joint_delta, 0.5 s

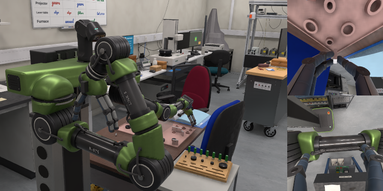R joints 2 78 132 2 111 -1, 252 -228 1261, 0 0 -100, 100 0 0, 126, tips 0 -75 146, 12 74 147, -12 74 147. L joints 83 54 38 -21 -49 -116, 190 1007 799, 30 30 -91, -65 76 3, 4, tips 0 11 145, 12 -11 146, -12 -10 147. Torso joints 469. Base. Camera 745 -840 1586, -45 84 -29, 88 48 3

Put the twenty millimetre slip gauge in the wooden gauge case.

R500500500500500500500 L497415759531333439496t500491497i500507497m500508497 B500500500
